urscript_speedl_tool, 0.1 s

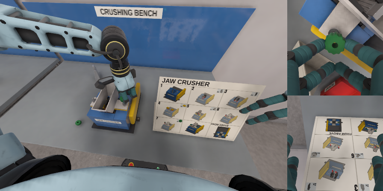R 387 272 123, 0 100 0, -100 0 9, 112, tips 19 -66 131, 19 66 131, -19 66 131, -19 -66 131. L -74 335 253, 0 100 1, -52 -1 86, 22, tips 19 19 131, 19 -20 131, -19 -7 127, -19 7 127. Camera 543, 0 79 61, 100 0 0

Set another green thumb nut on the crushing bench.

speedl(in_tool([0.000, 0.000, 0.000, 0.00, 0.00, 0.00]), a=5) # right
rq_move(0) # right
set_thumb([0.000, 0.000, 0.000]) # right
set_index([0.000, 0.000, 0.000]) # right
set_middle([0.000, 0.000, 0.000]) # right
set_ring([0.000, 0.000, 0.000]) # right
speedl(in_tool([-0.008, -0.005, -0.078, 0.05, -0.06, 0.18]), a=5) # left
rq_move(238) # left
set_thumb([0.000, 0.011, 0.010]) # left
set_index([0.000, -0.012, 0.009]) # left
set_middle([0.000, -0.014, 0.009]) # left
set_ring([0.000, 0.000, 0.000]) # left
